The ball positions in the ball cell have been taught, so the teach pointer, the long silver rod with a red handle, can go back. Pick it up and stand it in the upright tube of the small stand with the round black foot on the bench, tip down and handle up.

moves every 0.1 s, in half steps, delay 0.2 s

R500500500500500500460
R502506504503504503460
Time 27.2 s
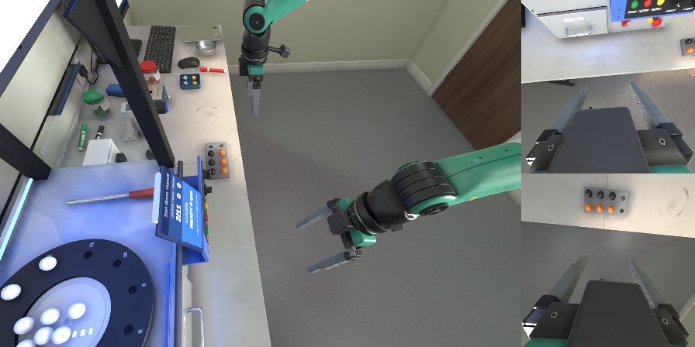C556 R502630400500600500484500599080e546525400 L532629288453588492484500599080e614546302

R502514510509508508463
R504522519514514514500
R509526526520520520500
R513522532521524525500
R514516533522526529500
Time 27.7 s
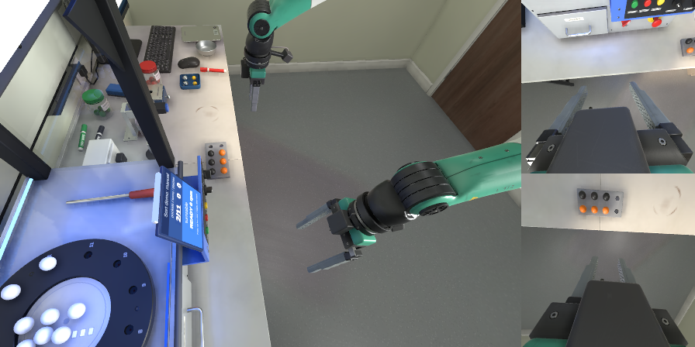C556 R503632402495600506489494599038e549529399 L532629288453588492484500599080e614546302

R516506534520526532500
R517496533518526534500
R520484530516526537500
R522474529515526538500
R522464529512524539500
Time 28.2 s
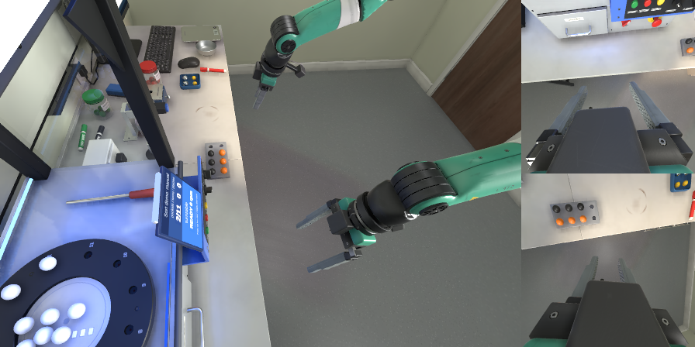C556 R506634409476594523511479597038e568540398 L532629288453588492484500599080e614546302

R524454528509524539500
R526444528508522541500
R528436526506520542500
R529428524504520542500
R530420523501518543500
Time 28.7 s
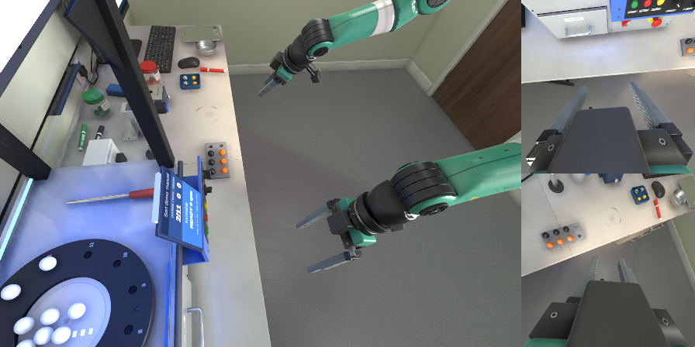C556 R511625415456582536535479591038e590546399 L532629288453588492484500599080e614546302

R529416522498516543500
R530416520498514540500
R524422518499512536500
R521430512498510530500
R514450509498506521500
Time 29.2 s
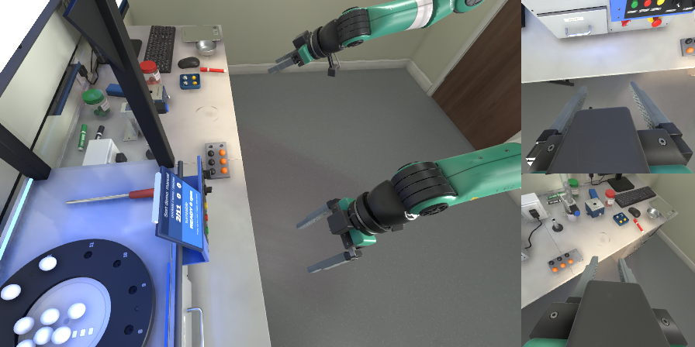C556 R518607419438566542551493586038e610545403 L532629288453588492484500599080e614546302

hold
R503492503
hold
hold
hold
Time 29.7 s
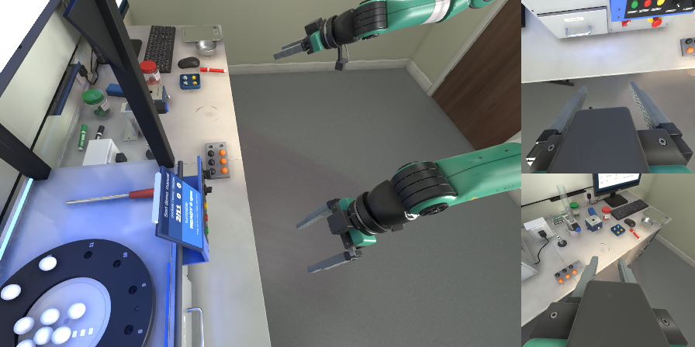C556 R520599421432559543554500584038e619543405 L532629288453588492484500599080e614546302

B500499503
B501498509
B501496519
B502493530
B503491540
B504489549
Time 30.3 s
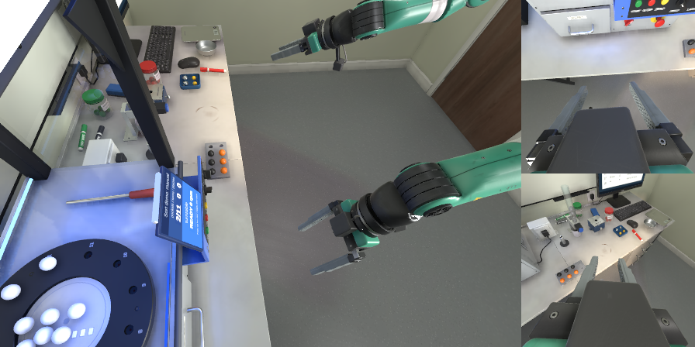C556 R517599419431559541551500586038e617543406 L533629287453588490480500598080e615546303

R498500499 B504487557
B505485565
B506483572
B506482577
B506482581
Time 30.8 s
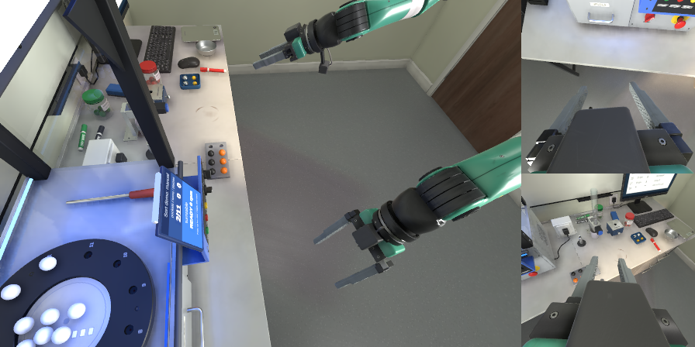C556 R503599406424559527534500594038e604543412 L544629280456588482462500592080e620546311

R500500500500500500500 B507481585
B508481587
B508480588
B507481587
B507481585
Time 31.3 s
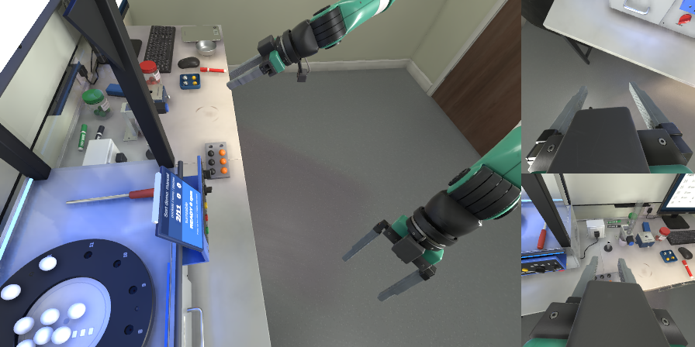C556 R485599382419559505505500600038e581543417 L561629273463588470437500578080e626546325

B506482582
B506482578
B506483572
B506485566
B505487559
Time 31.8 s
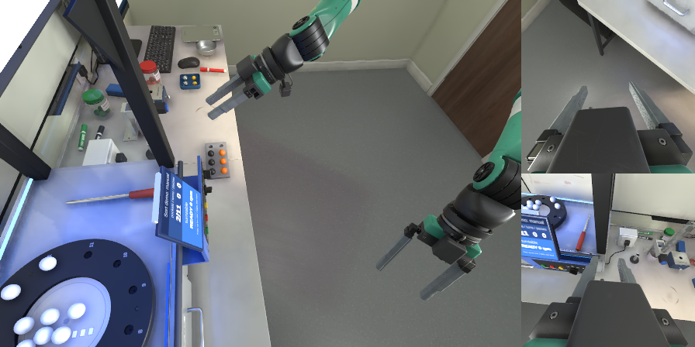C556 R476599355421559481477500597038e557543416 L580629272473588460417500556080e627546340

B503489551
B503490541
B502492532
R500500500 B502495522
B501498512
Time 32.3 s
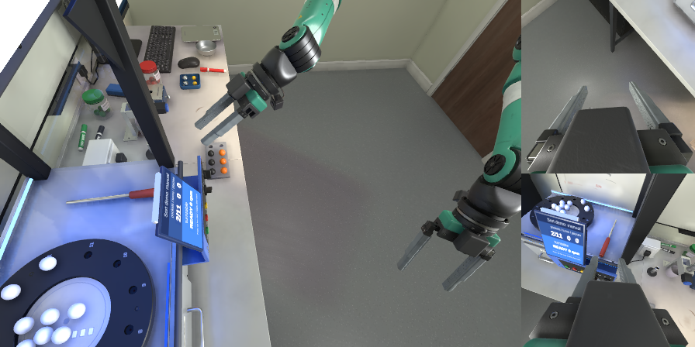C556 R475599337426559467459500591038e542543411 L592629274481588456408500540080e626546350

hold
hold
hold
R500506500 L500506500
R500518500e500518500 L500518500e500518500
R500538500e500536500 L500538500e500536500
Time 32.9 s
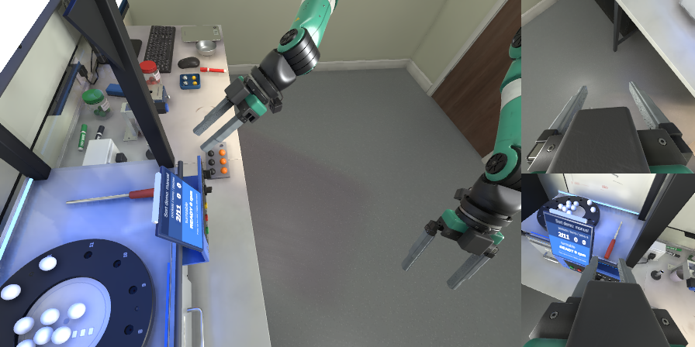C556 R475599333427559465456500590038e539543409 L594629274482588455407500537080e625546352

R500554500e498552499 L500554500e498552499
R500564500e500554497 L500564500e498554496
R500560500e500554497 L500560500e498552496
R500554500e500552500 L500554500e500552500
R500540500e502550504 L502540501e502552507
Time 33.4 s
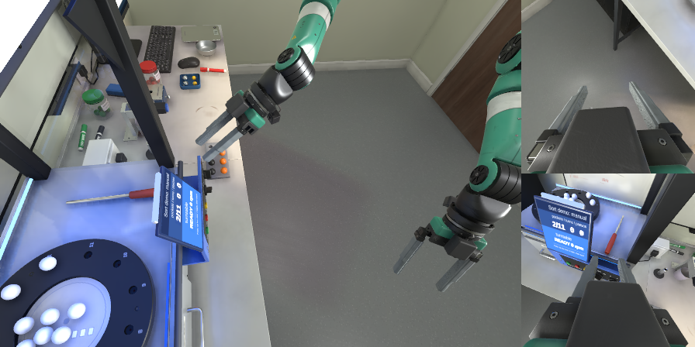C556 R475609333427559465456500590038e539550409 L594638274482588455407500537080e625553352

Re502536504 L500524500e502538507
R500508500 L500508500
hold
hold
hold
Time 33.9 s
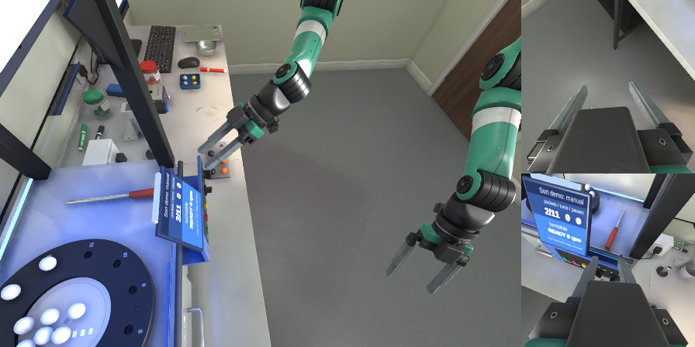C556 R475615333427559465456500590038e539560409 L594645274482588455407500537080e625563352

hold
R483508496498502499500
R461516491497504500500
R439526485496508499500
R426532482497512497500
R414538477499514492500
R403540473502516488500
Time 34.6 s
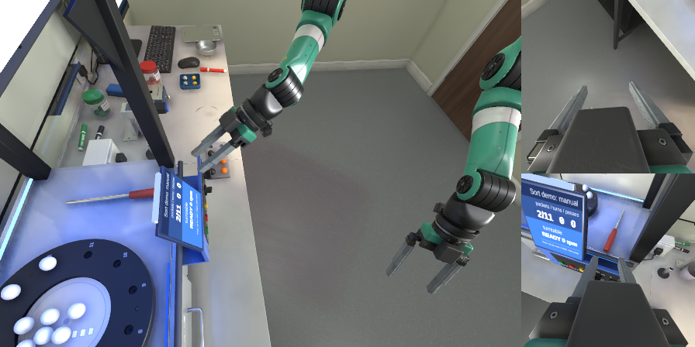C556 R469618332427559465458501591038e540560405 L594645274482588455407500537080e625562352

R398538469505518481500
R398536469508518475500
R403526473511516468500
R409518478513514466500
R425508484510512467500
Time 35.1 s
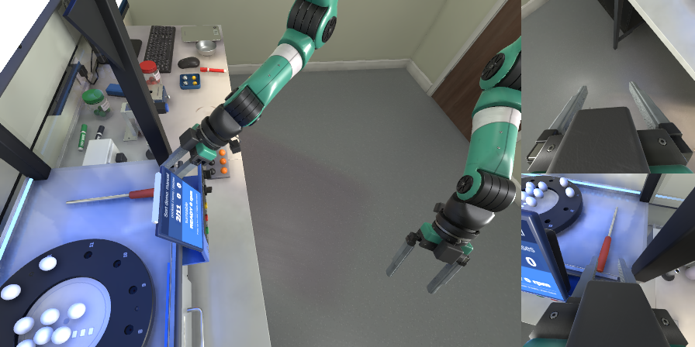C556 R449626326429566475470504595038e529562385 L594645274482588455407500537080e625562352

R441504487507510470500
R462504489505508473500
R475504489502508479500
R489504491501508483500
R498504493500508487500
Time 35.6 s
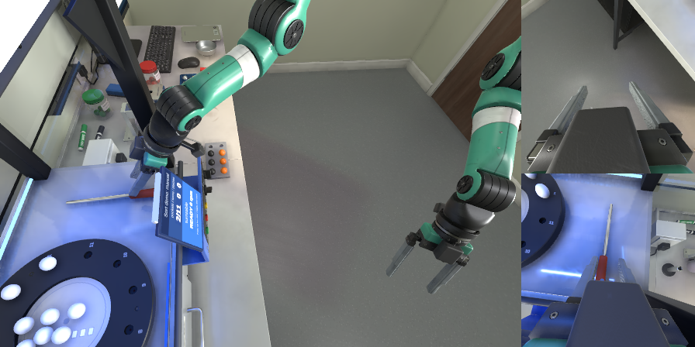C556 R433629322445582485479503598038e510556369 L594645274482588455407500537080e625562352

R502504494
hold
hold
hold
R500504500500500497500
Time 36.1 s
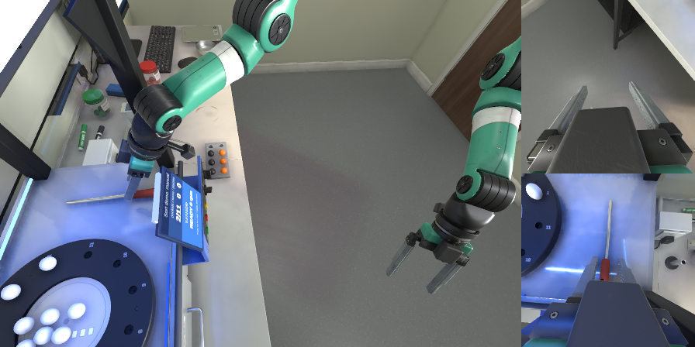C556 R432630321452587488484504599038e504553365 L594645274482588455407500537080e625562352

R501510498501500493500
R501518496501500490500
R502522494500500487500
R502522494500500487500
R501520496502500488500
R503516497502500491500
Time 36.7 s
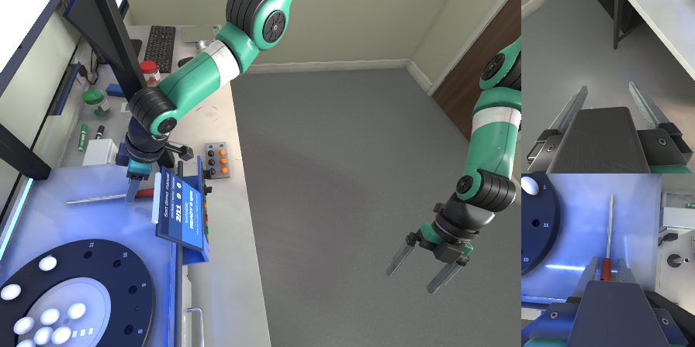C556 R432632320456589488484505599038e501550363 L594645274482588455407500537080e625562352

R501512498
R501506498500500497500
hold
hold
hold
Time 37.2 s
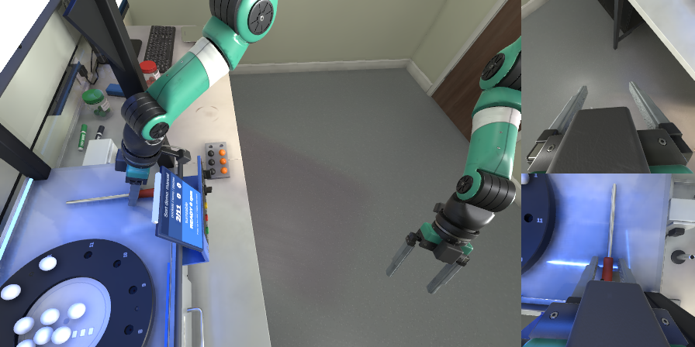C556 R433635320462592489484505599038e496546359 L594645274482588455407500537080e625562352

hold
hold
hold
R501502498
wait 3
R500498500500500500462
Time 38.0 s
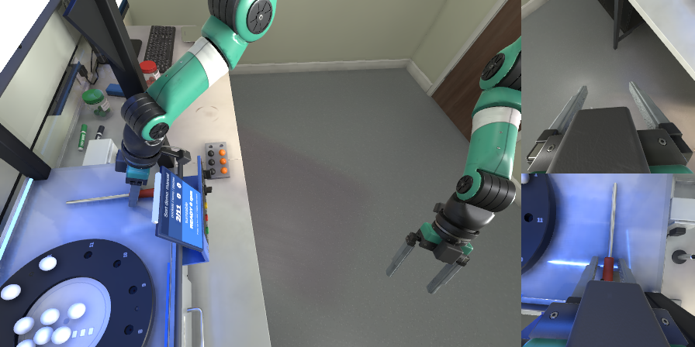C556 R433636319462592489484505599038e496545359 L594645274482588455407500537080e625562352

hold
R500500500
hold
hold
hold
R499500502
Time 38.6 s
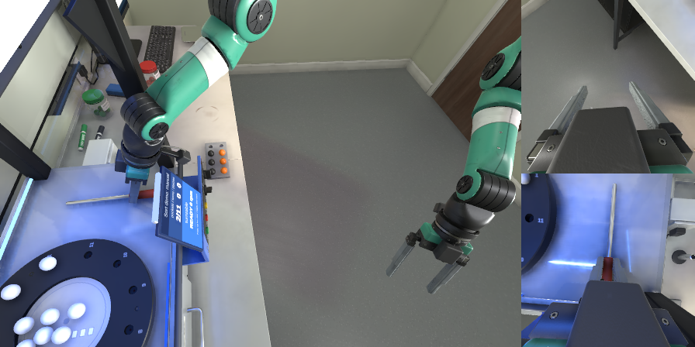C556 R433635319462592489484505599017e496545359 L594645274482588455407500537080e625562352

R496492499500500503500
R491482498498500509500
R487468494496500515500
R484456494493498520500
R482446493494498526500
R482440493494498526500
R488444495494498526500
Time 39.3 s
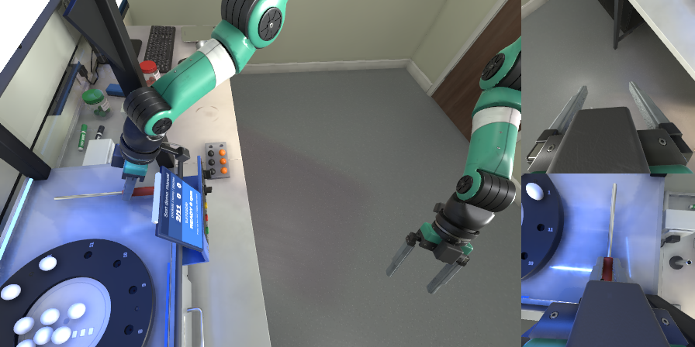C556 R430630318454588486483506598017e500549362 L594645274482588455407500537080e625562352

R493452496495498522500
R497470497496498515500
hold
hold
hold
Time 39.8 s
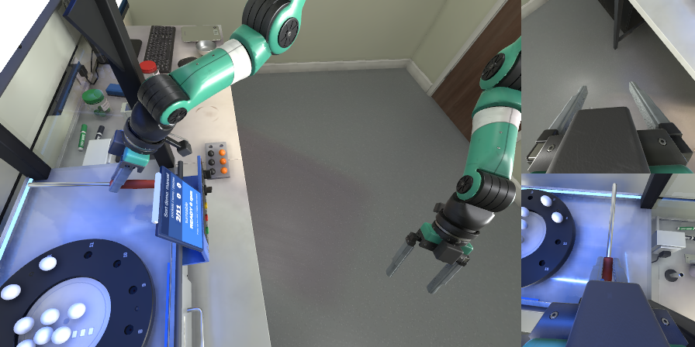C556 R428620318441579482480507598017e508555367 L594645274482588455407500537080e625562352

hold
R506480500496500507500
R517458499490502515500
R543434508482502524500
R568426518476502529500
R596434532474502525500
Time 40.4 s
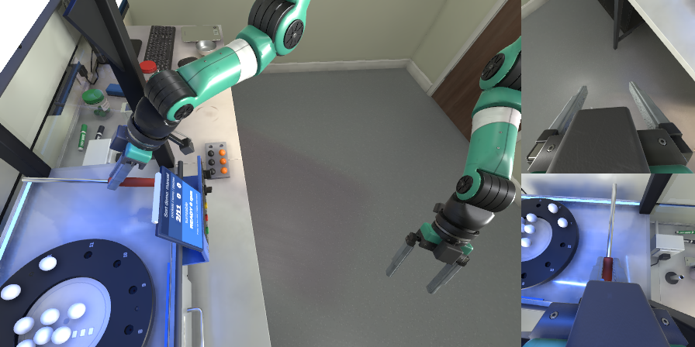C556 R430615317437575480480510598017e511557369 L594645274482588455407500537080e625562352

R614452539475502518500
R626472540476502506500
R631488540476502498500
R636500534472500490500
R640508529469500481500
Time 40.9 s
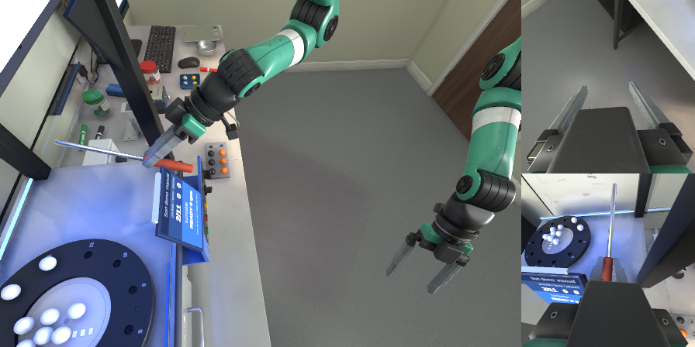C556 R452604324427561469480525595017e532562389 L594645274482588455407500537080e625562352

R635512523467500474500
R628516519465502470500
R612516516465506468500
R598518514466510466500
R578516513467514464500
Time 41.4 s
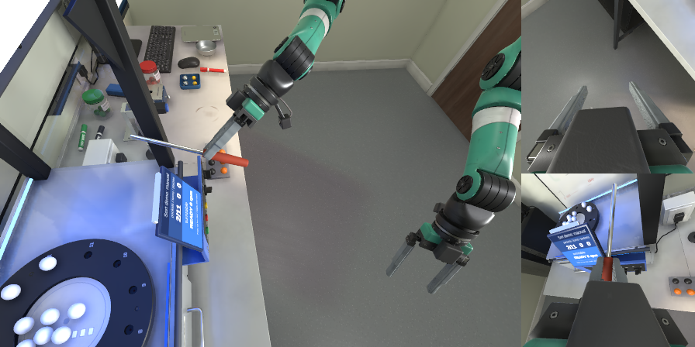C556 R480605330436563455487549586017e541559412 L594645274482588455407500537080e625562352

R559516513470518464500
R541512516472524468500
R527510518473528470500
R512508520474530472500
R502506523472532474500
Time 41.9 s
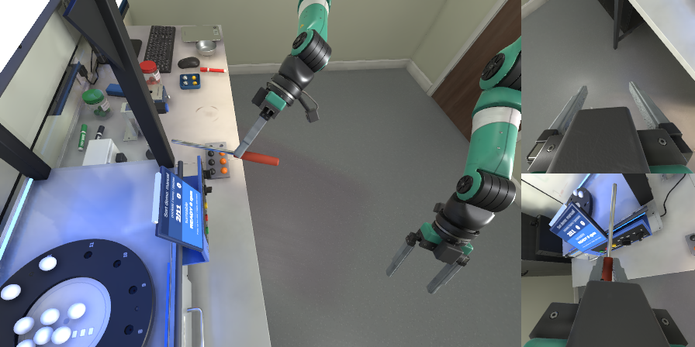C556 R495608333445566448512568573017e537554423 L594645274482588455407500537080e625562352

R493504523472534477500
R487502525474534478500
R478502526476536479500
R473500529476536479500
R467500530476538482500
